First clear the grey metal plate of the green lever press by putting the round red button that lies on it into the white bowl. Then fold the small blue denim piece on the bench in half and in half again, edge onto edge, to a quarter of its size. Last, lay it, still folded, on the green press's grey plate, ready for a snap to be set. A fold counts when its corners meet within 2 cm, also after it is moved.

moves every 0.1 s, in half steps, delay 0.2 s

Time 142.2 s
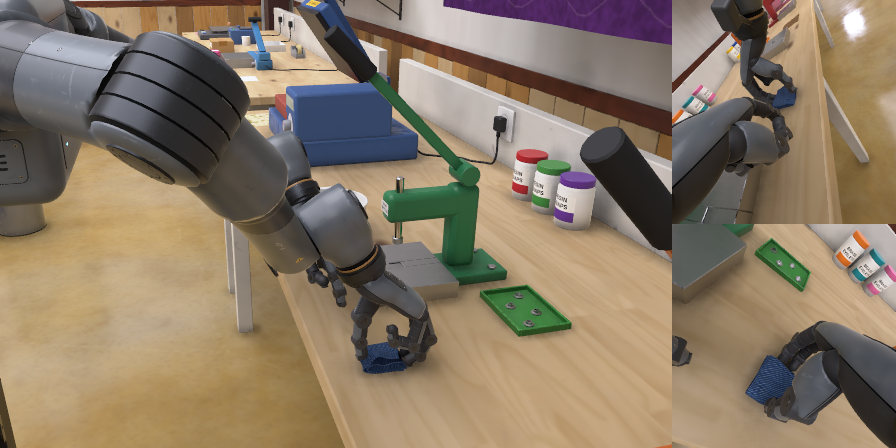C522 R517622443485599498598515516049t517514623i526579625m506580624r487540567e470522369 L494616480507600493436510576000t535423594i529390621m506460565r487463560e423554573

R491502500502500490500
R490502498502500490500
R490502498501500492500
R490502498501498494500
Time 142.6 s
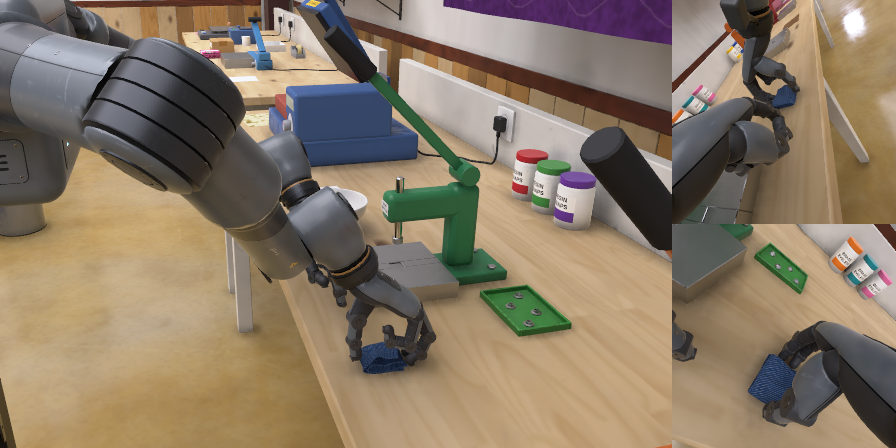C522 R515622443490599499598510516061t517509623i527585625m506586624r487540567e469523368 L494616480507600493436510576000t535423594i529390621m506460565r487463560e423554573

R486502496499496497500
R483500494500496500500
R479500493500494500500
R474500490501492498500
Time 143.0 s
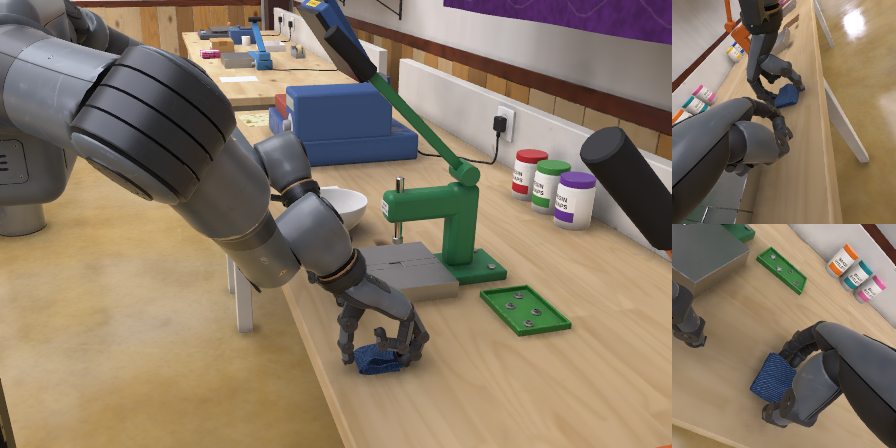C522 R513623442493600498598507518062t517508623i527586625m506586624r487540567e468524366 L494616480507600493436510576000t535423594i529390621m506460565r487463560e423554573

R470500489501492498500
R470500489500492500500
R469500491500490500500e487490485
R467502490501490498500e485490485
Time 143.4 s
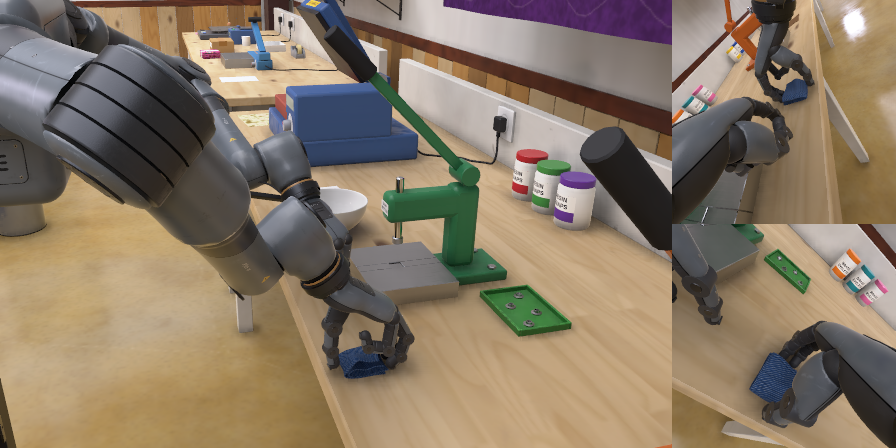C522 R508623440494600499597506523062t517508623i527586625m506587624r487540567e464524362 L494616480507600493436510576000t535423594i529390621m506460565r487463560e423554573

R470504489501494492500
R471506491504496486500
R476506494504498486500
R483504494505498489500
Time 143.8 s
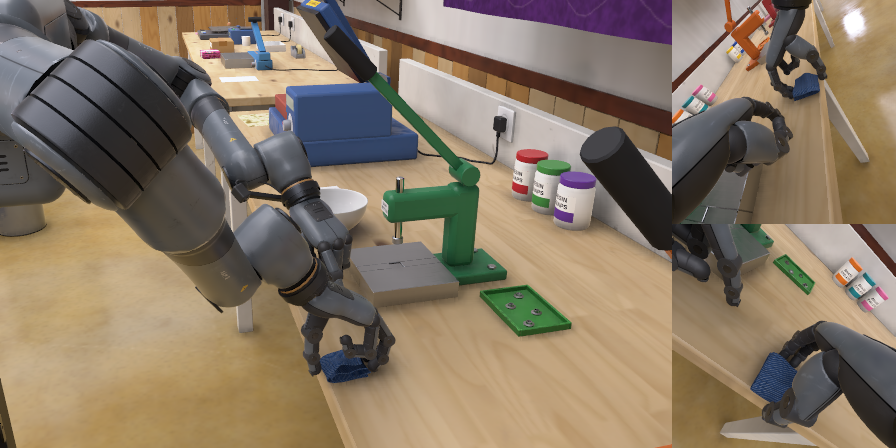C522 R501623438499600499596502529062t517508623i527586625m506587624r487540567e461523359 L494616480507600493436510576000t535423594i529390621m506460565r487463560e423554573

R490502498503498493500
R496502500
hold
hold
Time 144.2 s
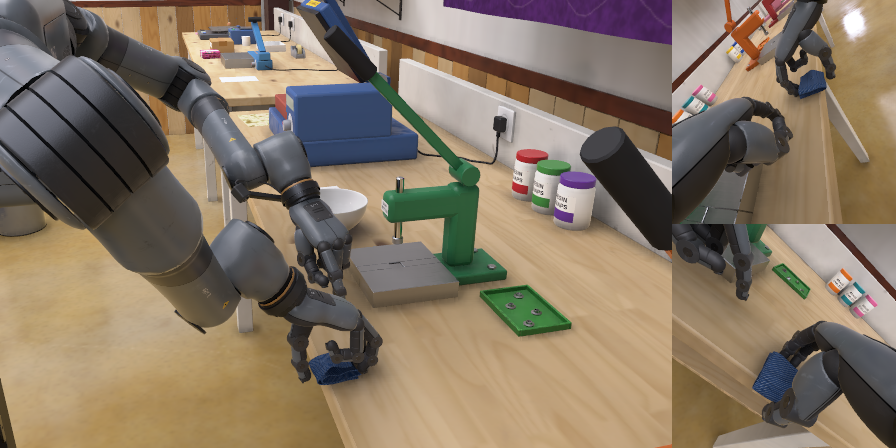C522 R498624437506600502595494530062t517508623i527586625m506587624r487540567e458525356 L494616480507600493436510576000t535423594i529390621m506460565r487463560e423554573

hold
R503500499499498502500t500503500i500497500m500497500
R504498500499496502500t500505500i500498500m500499500
R506498501498496504500t500509500i500496500m500497500r500500498
R506496501497498507500t500501500i500499500m500499500r500499500
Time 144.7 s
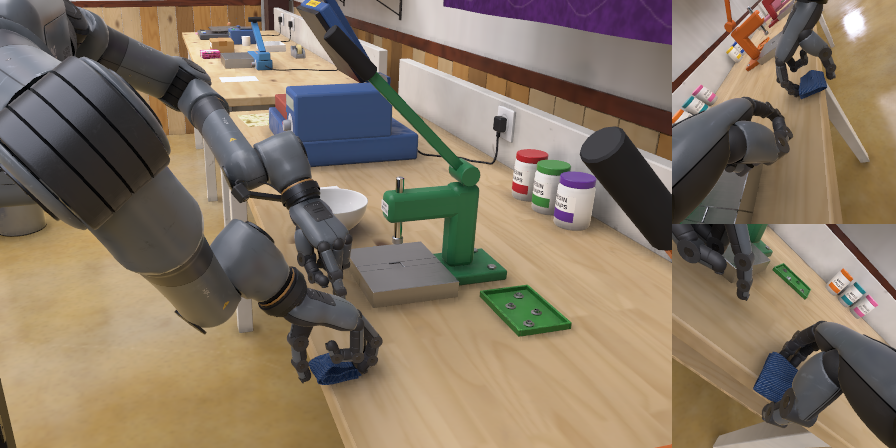C522 R499624437505600502595494530061t517508623i527586625m506586624r487540567e458525357 L494616480507600493436510576000t535423594i529390621m506460565r487463560e423554573

R505496502498500510500t500505500i500497500m500497500r500500499
R504496502498500510500t501509499i500494500m500494499r500500497
R502498501497500507500t501507500i500496500m500496500
Rt500504500i500497500m500497500r500500497
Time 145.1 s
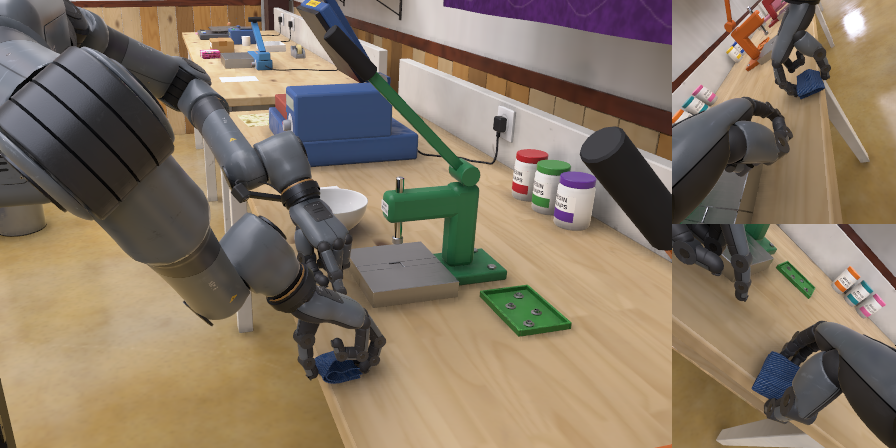C522 R500623437501600500595499532054t517513623i527583625m506584624r487540566e459523357 L494616480507600493436510576000t535423594i529390621m506460565r487463560e423554573

Ri500497500m500497500r500500497
R498500499m500498500r500501498
Rm500498500
Rr500501501
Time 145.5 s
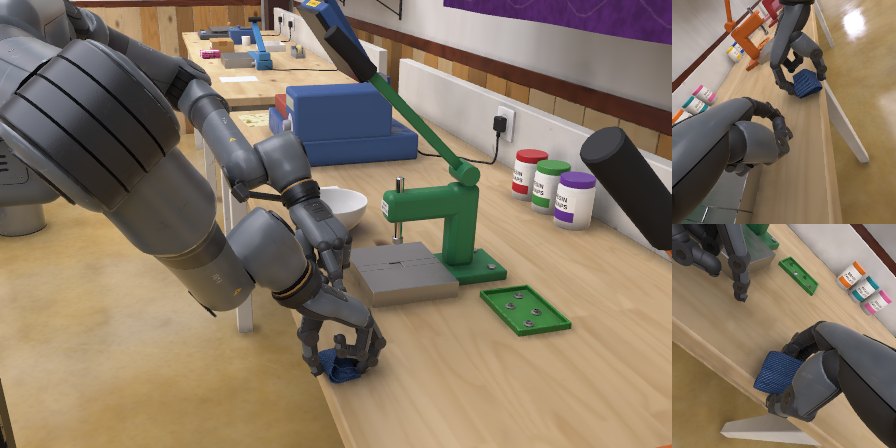C522 R500623437497600499595503532043t517519623i526578625m506579624r487540562e459523358 L494616480507600493436510576000t535423594i529390621m506460565r487463560e423554573

Rr500500502
Rm500499500r500500502
R500498500r500499502
R502494501
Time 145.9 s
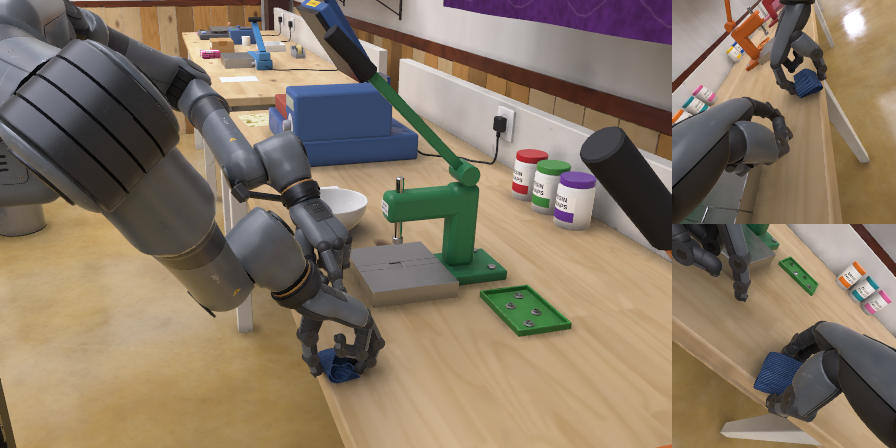C522 R500623437497600499595503532041t517520623i526576625m506577624r487541562e459523358 L494616480507600493436510576000t535423594i529390621m506460565r487463560e423554573

R507490503t500499500r500500502
R514490504
R519490506r500500501
R523490508
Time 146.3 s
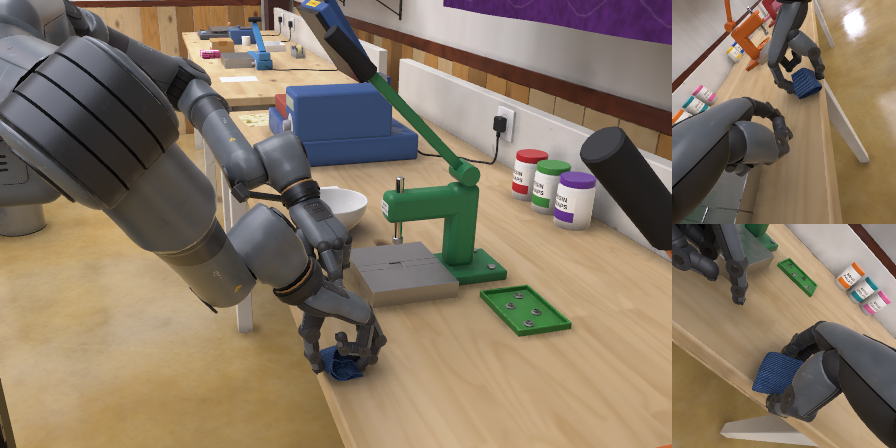C522 R501622438497600499595503532041t517519623i526576625m506577624r487541564e459522358 L494616480507600493436510576000t535423594i529390621m506460565r487463560e423554573

R525492509
R525494509
R525492509
R521492507
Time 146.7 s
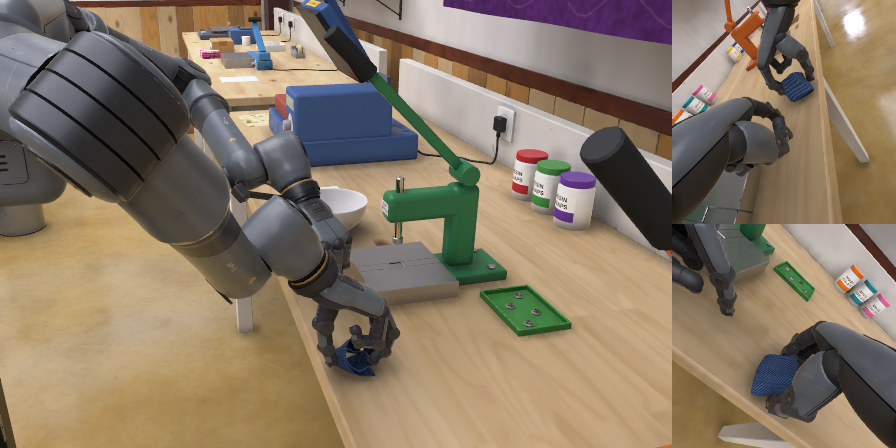C522 R505620439497600499595503532041t517519623i526576625m506577624r487540565e461522359 L494616480507600493436510576000t535423594i529390621m506460565r487463560e423554573

R515496505
R507498503
hold
R500500500
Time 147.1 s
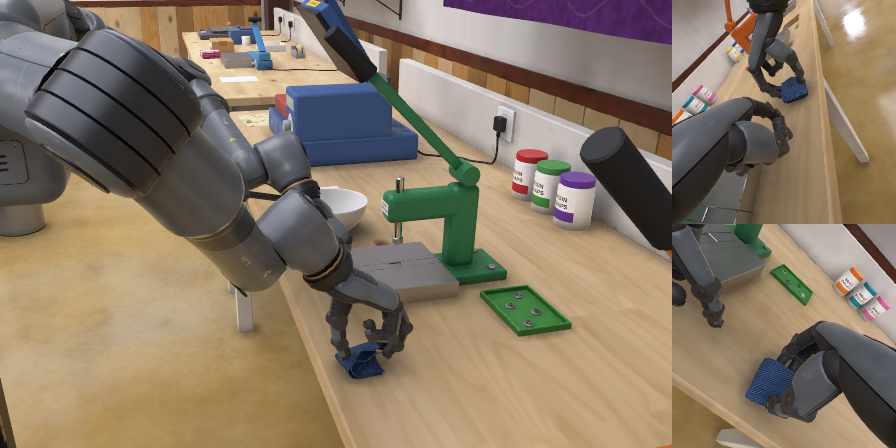C522 R510619441497600499595503532041t517519623i526576625m506577624r487540565e463521361 L494616480507600493436510576000t535423594i529390621m506460565r487463560e423554573

Rr500500501
hold
Rt500497500i500502500m500503500
Rt500492500i501507500m500507500r500500501
Rt500489500i501509500m500509500
Ri501508500
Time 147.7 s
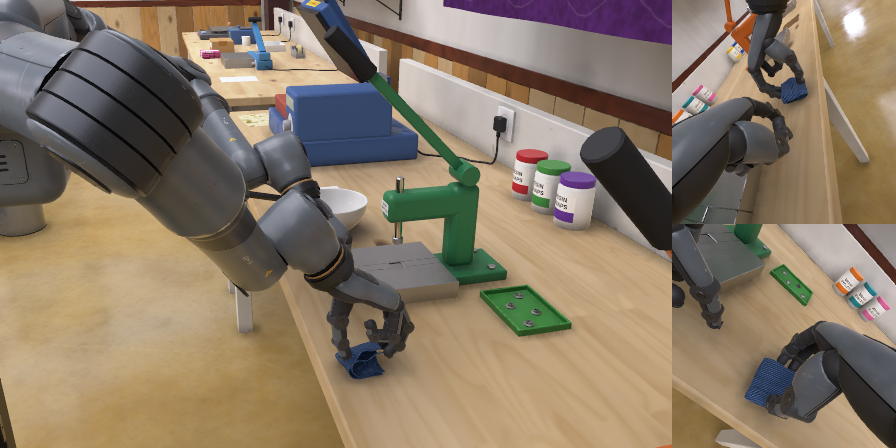C522 R510619441497600499595503532044t517517623i526577625m506578624r487540566e463521361 L494616480507600493436510576000t535423594i529390621m506460565r487463560e423554573

hold
hold
hold
R500498500
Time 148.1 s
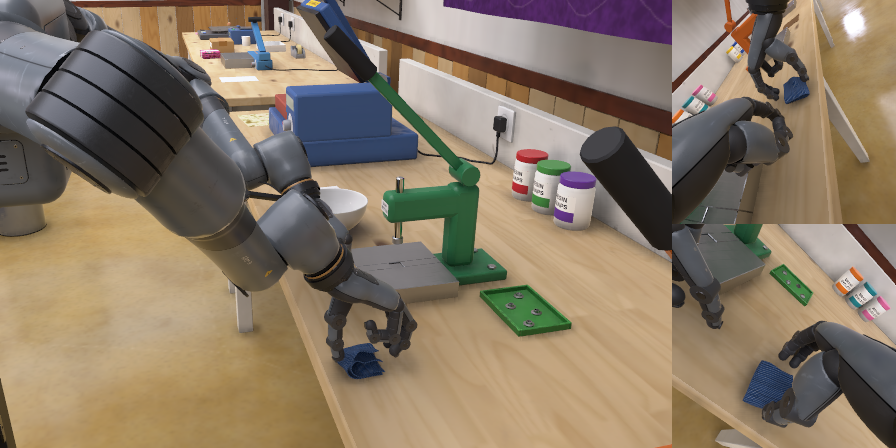C522 R510619441497600499595503532062t517508623i527586625m506586624r487540566e463521361 L494616480507600493436510576000t535423594i529390621m506460565r487463560e423554573

R500496500
R500492500
R500488500
R500484500
R500480500e498482499
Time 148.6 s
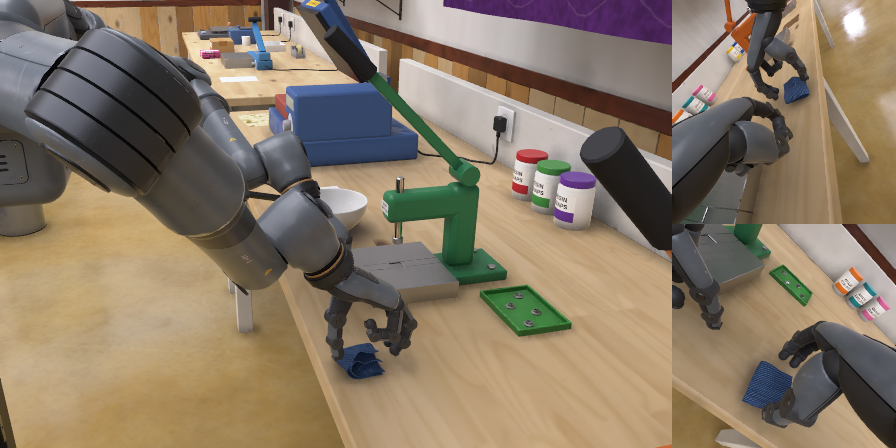C522 R510618441497600499595503532062t517508623i527586625m506586624r487540566e462521361 L494616480507600493436510576000t535423594i529390621m506460565r487463560e423554573

R500478500
R500480500
R500484500
hold
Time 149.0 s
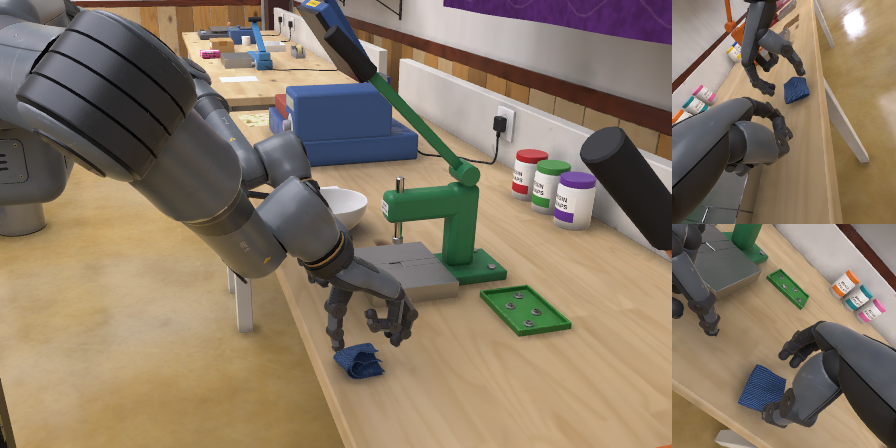C522 R510614441498600499595503532062t517508623i527586625m506586624r487540566e462518360 L494616480507600493436510576000t535423594i529390621m506460565r487463560e423554573

hold
R496500498t500502500i500499500
R485498495501496498500t500508500i499494500m500494500
R471496491501494498500t500513500i499488500m500488500
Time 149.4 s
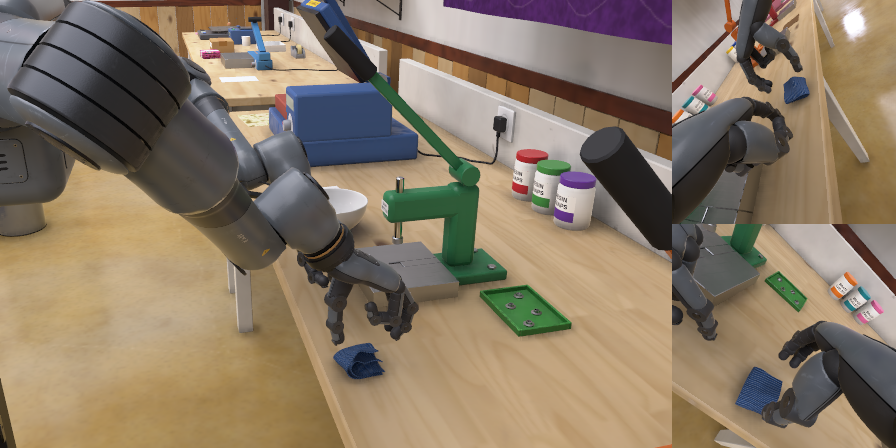C522 R510612441497600499595503532062t517508623i527586625m506586624r487540566e461517360 L494616480507600493436510576000t535423594i529390621m506460565r487463560e423554573

R459496488501492498500t500512500i499488500m500488500
R454498486502490496500t500510500i499489500m500488500
R462508487t500502500i500499500m500499500
R475516491500496500500t500498500i500499500m500499500
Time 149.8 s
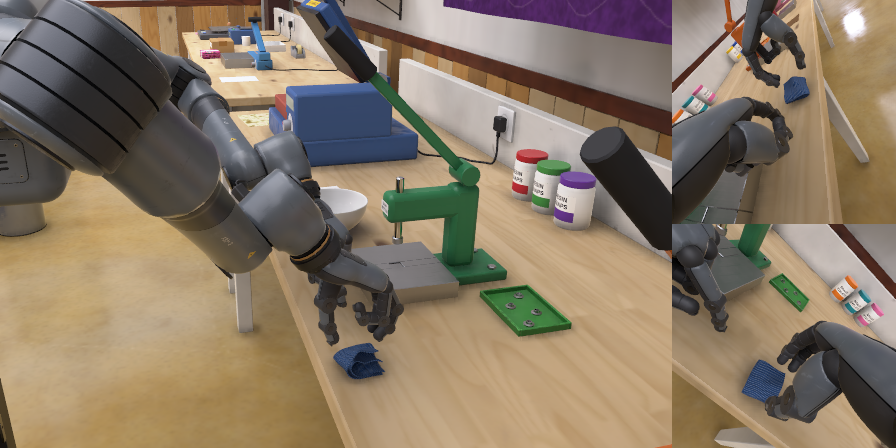C522 R504612439499600499593501536041t517518624i526576625m506576624r487540566e458516357 L494616480507600493436510576000t535423594i529390621m506460565r487463560e423554573

R488520497t500502500i500497500m500498500
R496520500i500496500m500497500
R497518501t500502500i500498500m500499500
R500516500t500502500i500499500m500499500
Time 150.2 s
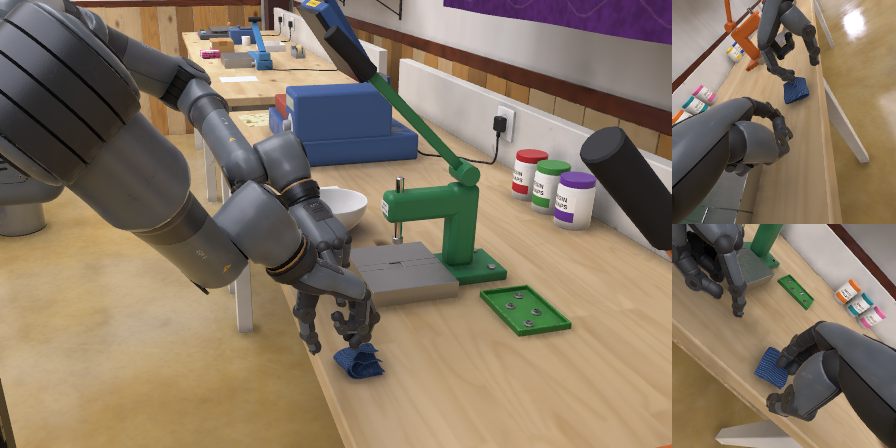C522 R499614437500600500592500539035t517520624i526572625m506572624r487540566e454517354 L494616480507600493436510576000t535423594i529390621m506460565r487463560e423554573

R500514500t500507498i500496499m500497499r500500499
R498514499t500502500i500499500m500499500r500500501
R500514500
R500514500t500497501r500500501
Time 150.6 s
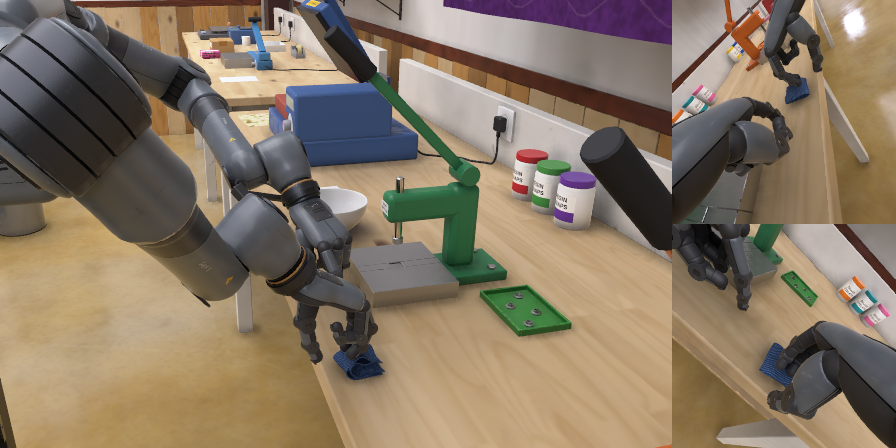C522 R498618437500600500592500539028t517525623i525569625m506569624r487540566e456519355 L494616480507600493436510576000t535423594i529390621m506460565r487463560e423554573

R500508500i500501500
hold
hold
hold
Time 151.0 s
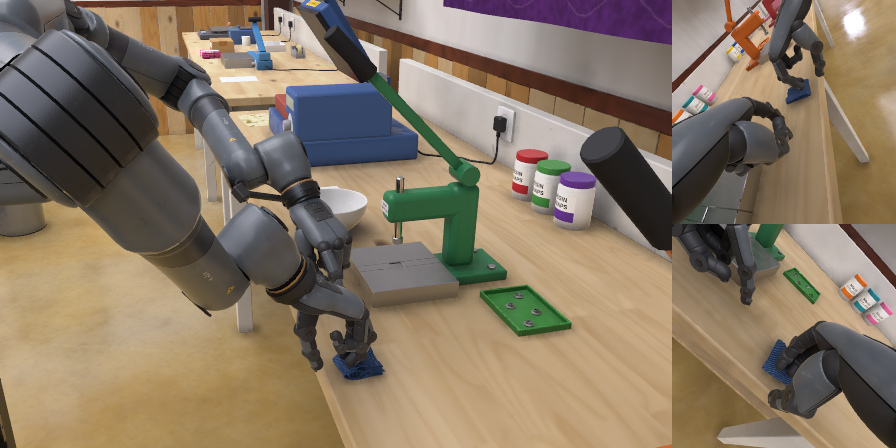C522 R498620437500600500592500539028t517525624i525568625m506569624r487540567e456521355 L494616480507600493436510576000t535423594i529390621m506460565r487463560e423554573

hold
R500494500
R500486500
R498482499
R498482499
R498480499
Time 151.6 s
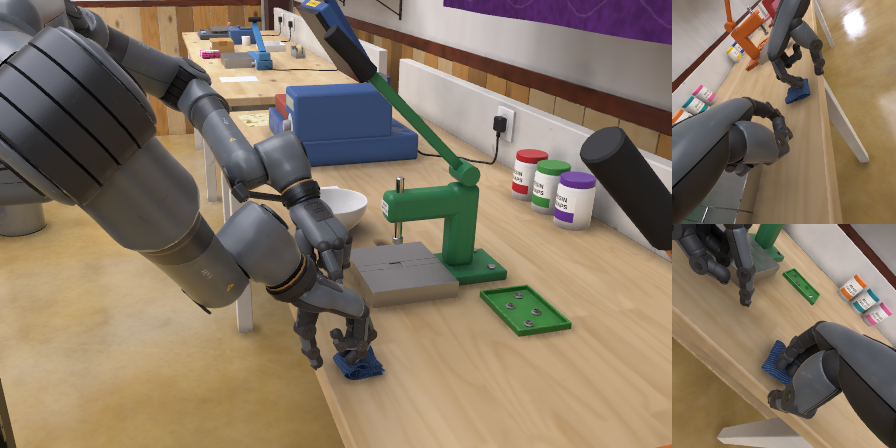C522 R498619437500600500592500539028t517524624i526569625m506569624r487540567e456520355 L494616480507600493436510576000t535423594i529390621m506460565r487463560e423554573

R496478500
R496478500
R496480498
R498488499
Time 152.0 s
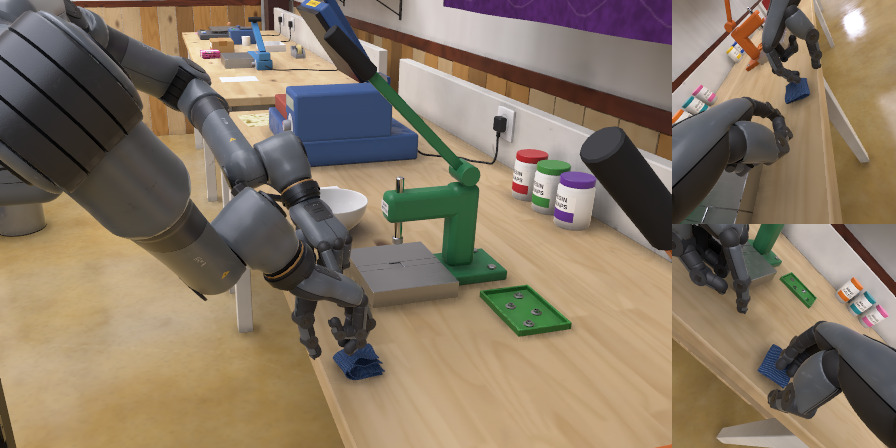C522 R498615437500600500592500539028t517524624i526569625m506569624r487540567e454518354 L494616480507600493436510576000t535423594i529390621m506460565r487463560e423554573

hold
hold
hold
R511502500501510498500t500494500i501506500m500506500e512498508
R522504499501518498500t500489500i501511500m500511500
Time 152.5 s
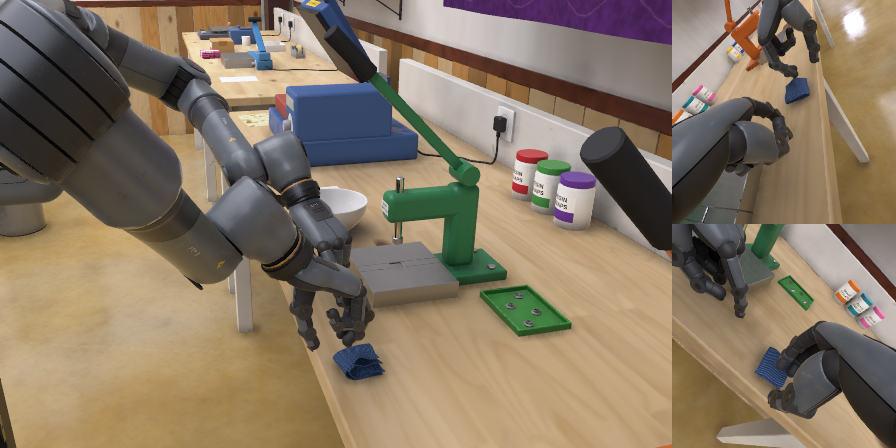C522 R497612437500600500592500539028t517524624i526569625m506569624r487540567e453516353 L494616480507600493436510576000t535423594i529390621m506460565r487463560e423554573

R530506501501524498500t500489500i501511500m500511500
R535508500501528498500
R530508501501526498500
R524506500501520498500
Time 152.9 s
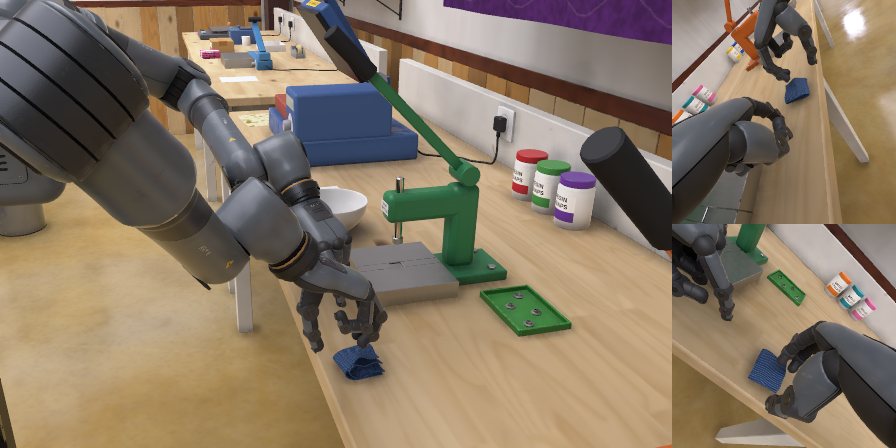C522 R501613437501600500596499529046t517516624i526578625m506578624r487540567e456517356 L494616480507600493436510576000t535423594i529390621m506460565r487463560e423554573

R513502501
R504500500498504499500
hold
hold
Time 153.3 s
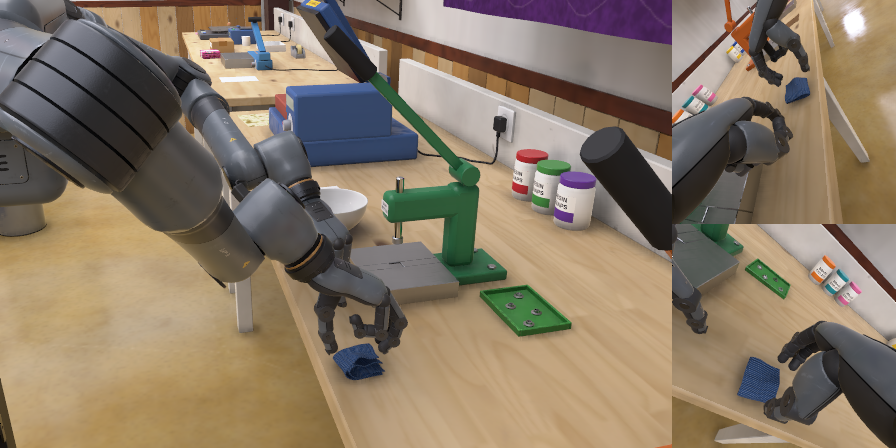C522 R507614437502600501599498515052t517513624i527581625m506581624r487540567e460520358 L494616480507600493436510576000t535423594i529390621m506460565r487463560e423554573

R499506497
R500512496
R501516494501500498500
R502516496
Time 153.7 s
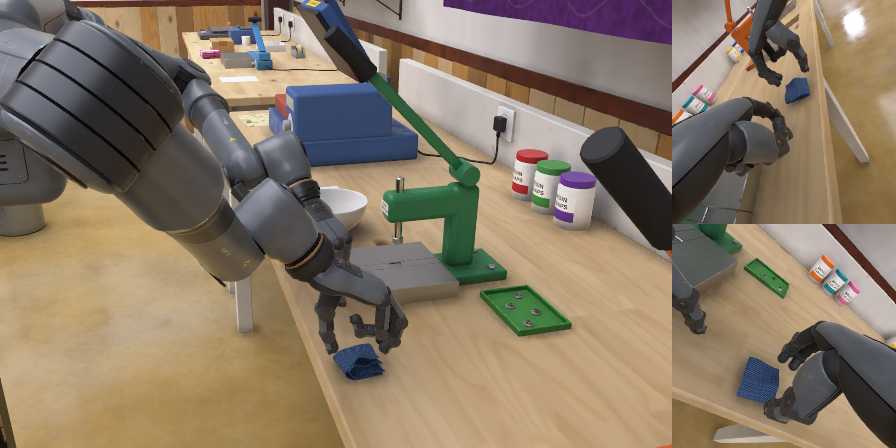C522 R507615437502600500599498514052t517513624i527581625m506581624r487540567e460520358 L494616480507600493436510576000t535423594i529390621m506460565r487463560e423554573

R501516498
R500516500
R500516500
R500514500
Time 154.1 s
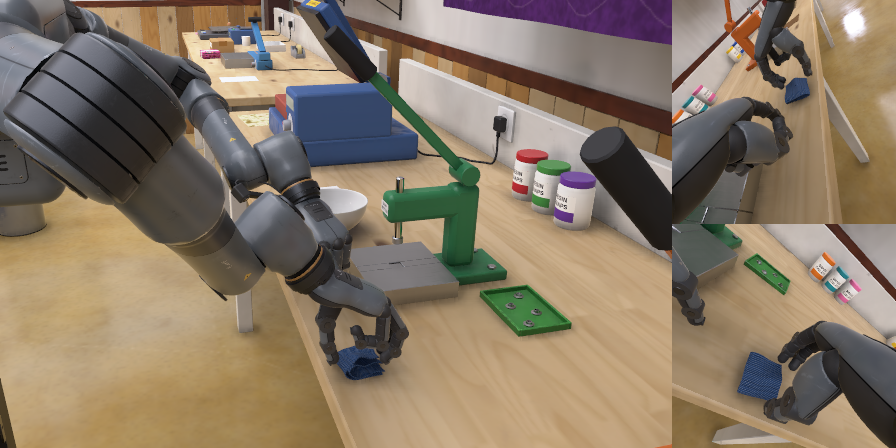C522 R507618436503600500599497514052t517513624i527581625m506581624r487540567e460522359 L494616480507600493436510576000t535423594i529390621m506460565r487463560e423554573

R500514500
R500514500
hold
hold
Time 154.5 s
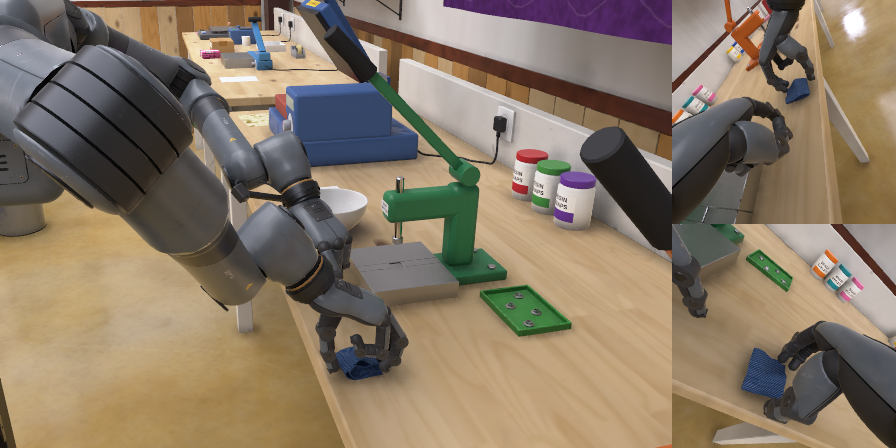C522 R507621436503600500599497514052t517513624i527581625m506581624r487540567e461524359 L494616480507600493436510576000t535423594i529390621m506460565r487463560e423554573

hold
Ri500497501
hold
Ri500497500
Ri500495500
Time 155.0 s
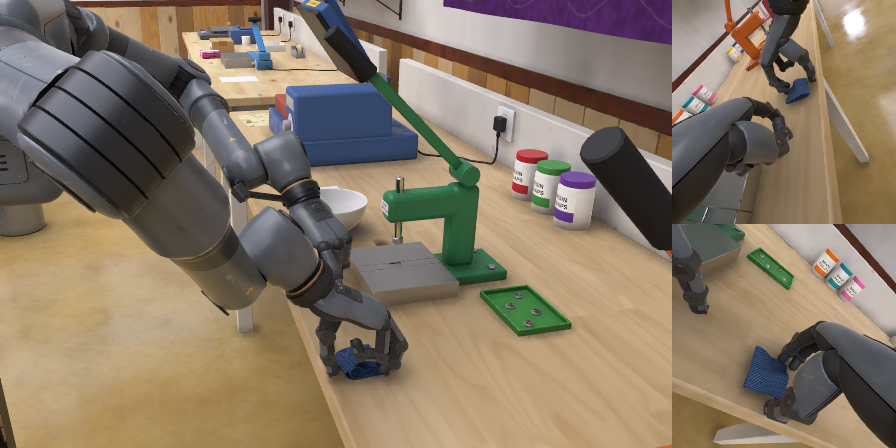C522 R507622436503600500599497514051t517513624i527580625m506581624r487540567e461525360 L494616480507600493436510576000t535423594i529390621m506460565r487463560e423554573

Ri500495500
hold
Ri500496500
Ri500495500
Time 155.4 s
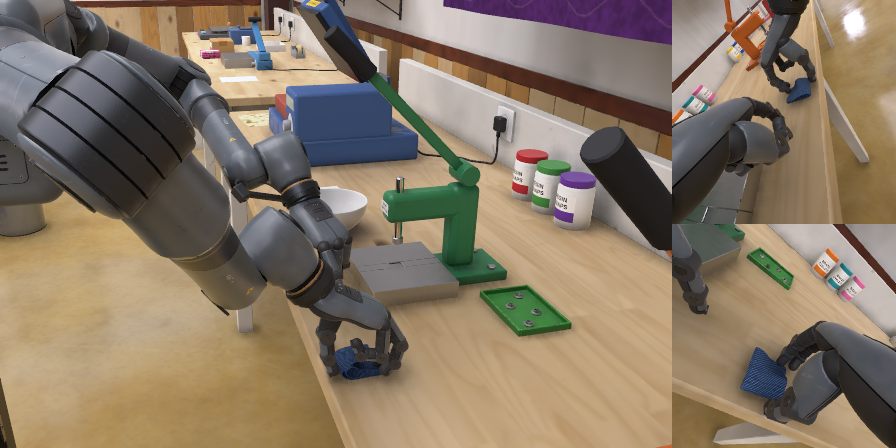C522 R507622436503600500599497514049t517512624i526574625m506581624r487540567e461525360 L494616480507600493436510576000t535423594i529390621m506460565r487463560e423554573

hold
Ri500495499
hold
hold
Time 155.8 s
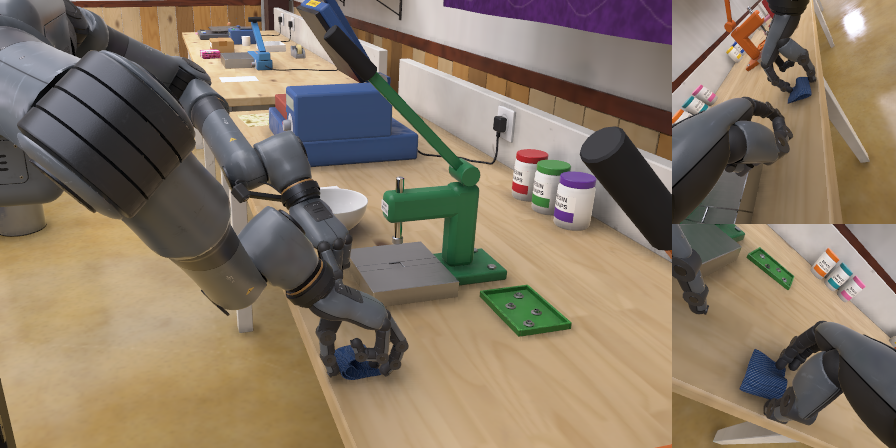C522 R507622436503600500599497514046t517512624i526569625m506581624r487540567e461525360 L494616480507600493436510576000t535423594i529390621m506460565r487463560e423554573

hold
R496498498
R496494500
R496486500
R497478501
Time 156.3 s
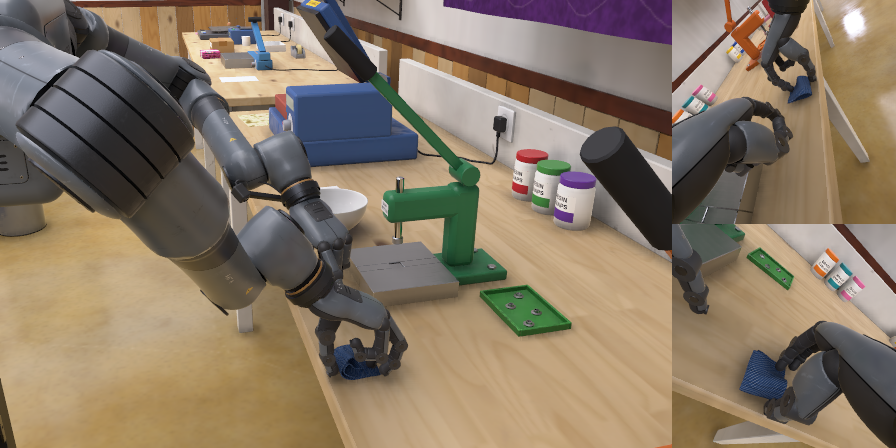C522 R507622436503600500599497514045t517512624i525567624m506581624r487540567e461524359 L494616480507600493436510576000t535423594i529390621m506460565r487463560e423554573

R500474500
R500480500
R500490500
hold
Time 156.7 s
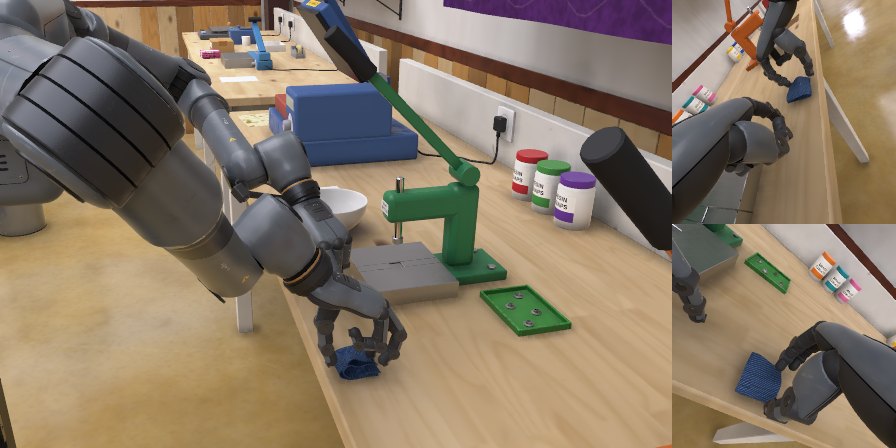C522 R507618436503600500599497514045t517512624i525567624m506581624r487540567e460522358 L494616480507600493436510576000t535423594i529390621m506460565r487463560e423554573

R500500500
R500500500
Rt500502500i500502500m500499500
R498490499t500508500m500494500
R496480500501500498500t500512500m500488500
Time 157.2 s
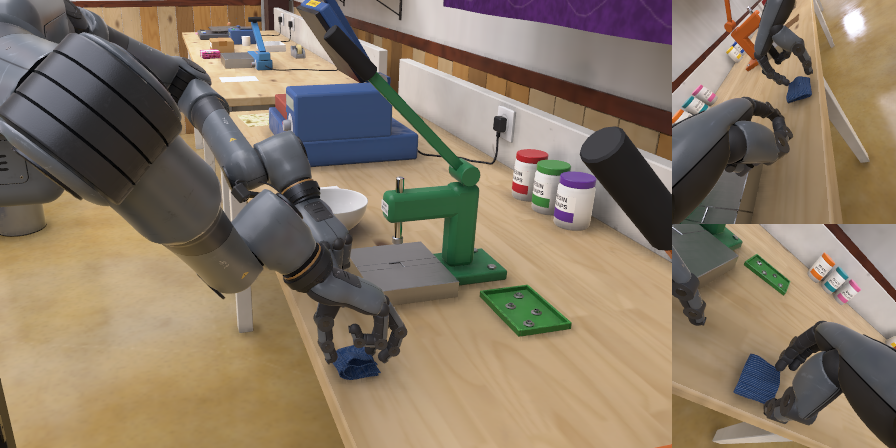C522 R506617436503600500599497514045t517512624i525567624m506581624r487540567e460522358 L494616480507600493436510576000t535423594i529390621m506460565r487463560e423554573

R482480501503496488500t500503500i500499500m500499500r500500499
R465490504504490477500t500501500i500501500m500499500
R454502504505488469500t500503500m500497500
R453508503507488466500i500499500m500496500
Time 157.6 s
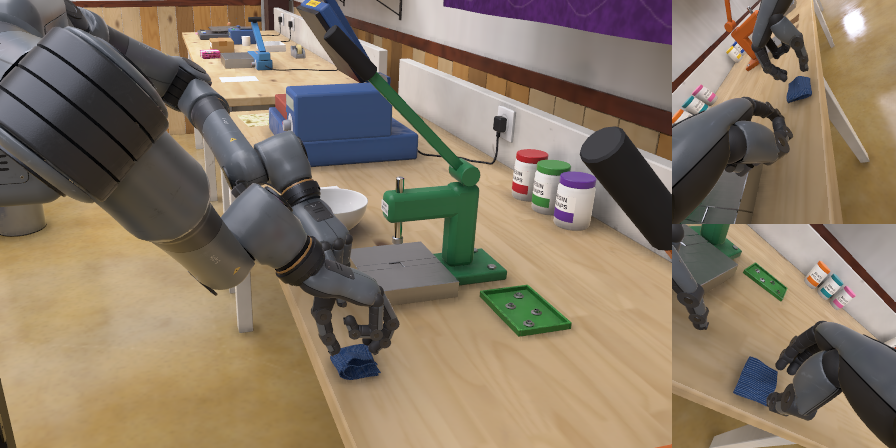C522 R504614436508600502598492516034t517520624i525568624m506575625r487540567e458521356 L494616480507600493436510576000t535423594i529390621m506460565r487463560e423554573

R461514500507490466500t500501500i500501500m500499500
R472520498508492467500t500502500i500500501m500497500
R479522497509494471500t500505499i500499500
R484518497506496476500t500501500i500499500m500499500e505526504
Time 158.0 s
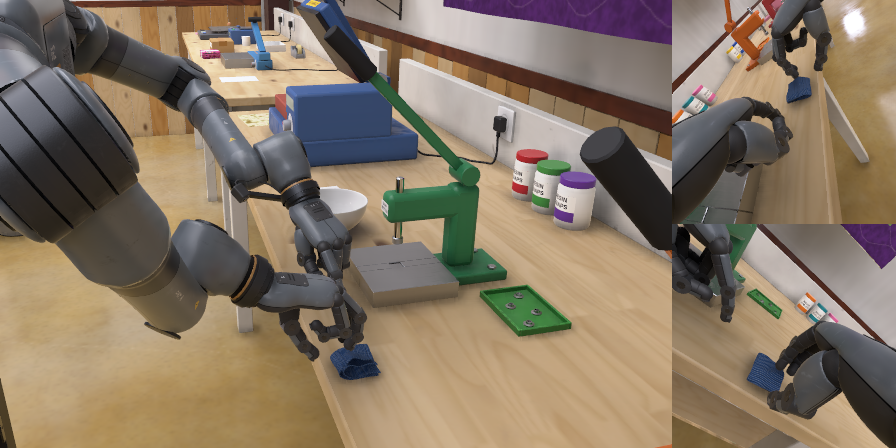C522 R497615436532594507592467522031t517523624i526569624m506572625r487540566e453526353 L494616480507600493436510576000t535423594i529390621m506460565r487463560e423554573

R490512498504498486500t500501500i500500499m500499500e506518507
R497504501501498494500t500499500i500501500
hold
R500500500500500500500
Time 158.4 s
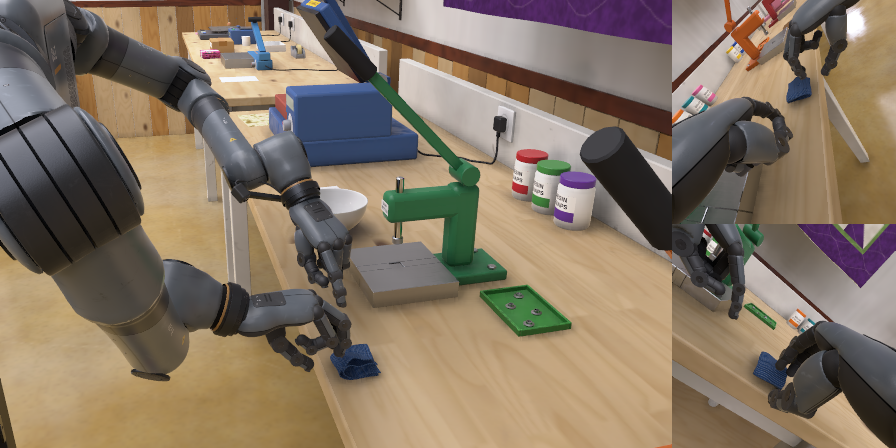C522 R494618436545588512585453523028t517525624i525568624m506570625r487540566e454532354 L494616480507600493436510576000t535423594i529390621m506460565r487463560e423554573

R500500500
hold
R500502500
R498508499
R496510498
R499510497
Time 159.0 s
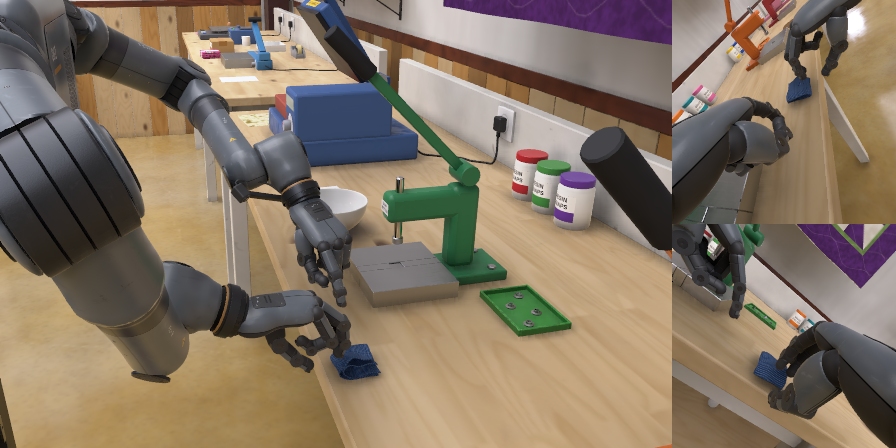C522 R494619436545588512585453523028t517525623i526569625m506569625r487540566e454533354 L494616480507600493436510576000t535423594i529390621m506460565r487463560e423554573

R499512497
R498512499
R498510499
R500510500
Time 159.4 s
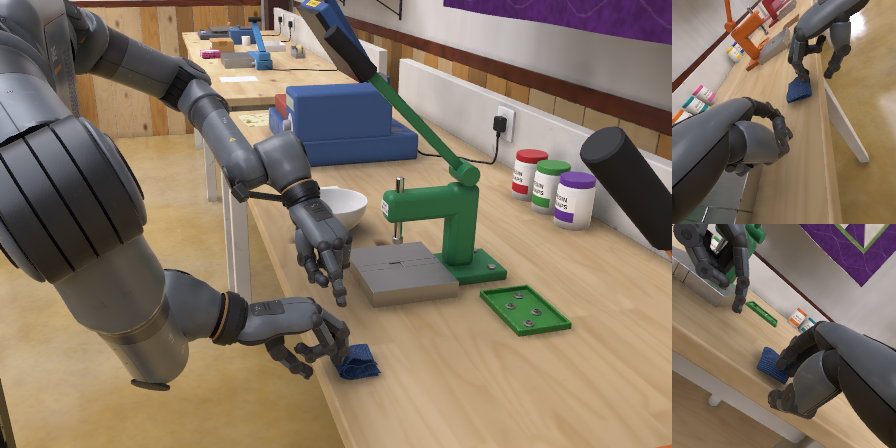C522 R494621435545588512585453523028t517525623i526569625m506569625r487540566e454534354 L494616480507600493436510576000t535423594i529390621m506460565r487463560e423554573

R500512500
R500512500
R500510500
R500510500
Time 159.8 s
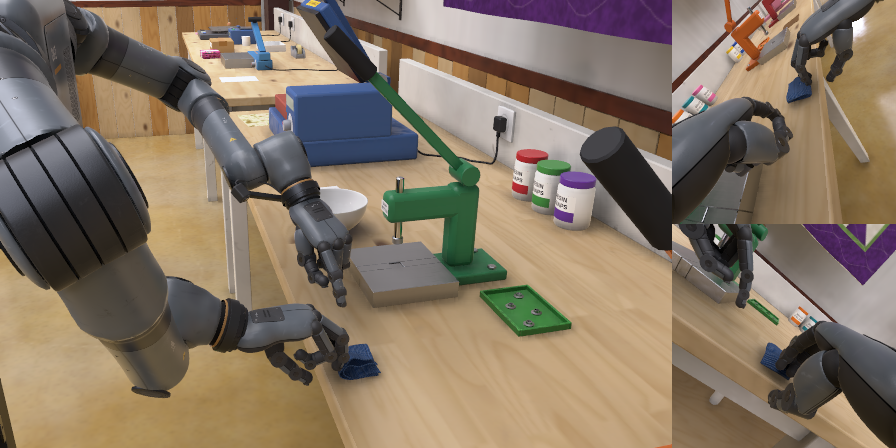C522 R494624435545588512585453523028t517525623i526569625m506569624r487540566e454536355 L494616480507600493436510576000t535423594i529390621m506460565r487463560e423554573

R500510500
R500510500
R499510502
R500500500
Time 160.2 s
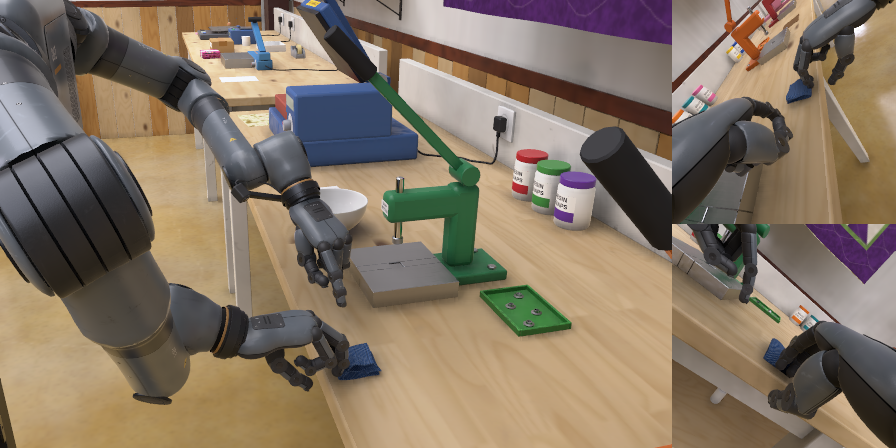C522 R494626435545588512585453523028t517525623i526569625m506569624r487540566e454538356 L494616480507600493436510576000t535423594i529390621m506460565r487463560e423554573

hold
hold
hold
hold
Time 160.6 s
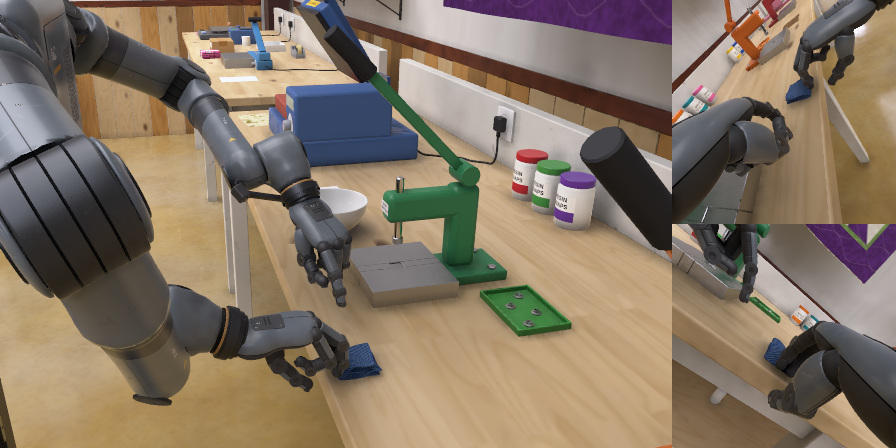C522 R494626435545588512585453523028t517525623i526569625m506569624r487540566e454538356 L494616480507600493436510576000t535423594i529390621m506460565r487463560e423554573

hold
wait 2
R497502501
R497504501
R500506500
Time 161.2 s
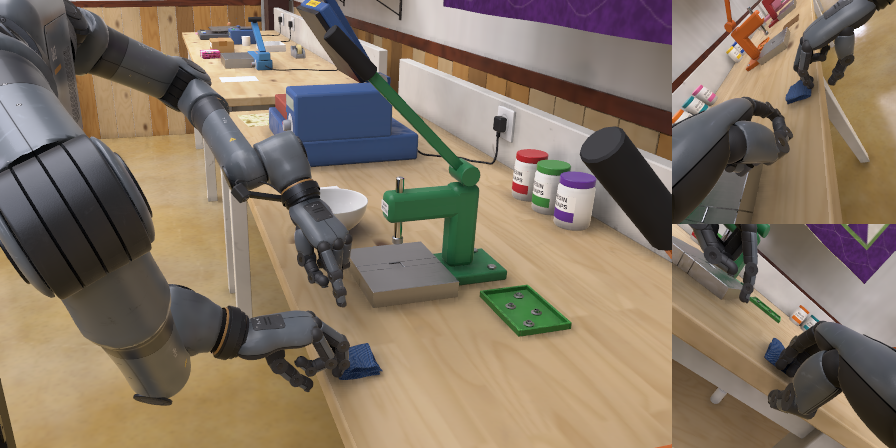C522 R494626435545588512585453523028t517525623i526569625m506569624r487540566e454538356 L494616480507600493436510576000t535423594i529390621m506460565r487463560e423554573

R500508500
R500508500
hold
hold
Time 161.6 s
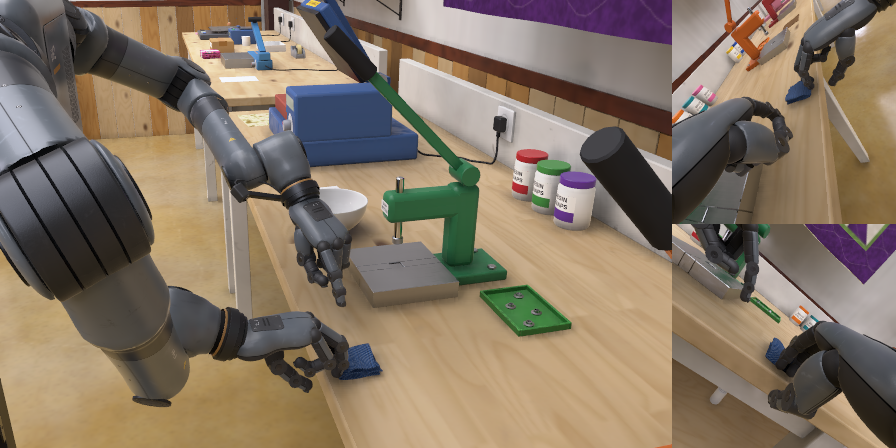C522 R494626435546588512585452523028t517525623i526570625m506570624r487540566e454538356 L494616480507600493436510576000t535423594i529390621m506460565r487463560e423554573

R500498500i500499500m500499501
R500494500
R502490501
R500484500
R496478500m500500499
